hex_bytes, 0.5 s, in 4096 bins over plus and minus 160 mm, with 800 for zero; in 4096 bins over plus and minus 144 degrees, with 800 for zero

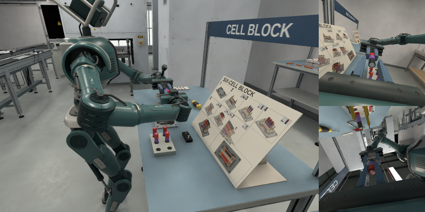R 40 279 763, -18 0 98, -98 0 -18, 17. L 32 281 806, 18 0 -98, -98 0 -18, 34. Base. Camera 484, 0 42 91, 100 1 0

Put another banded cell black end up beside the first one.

800800800800800800FFF80080180F800800800FB9800800800
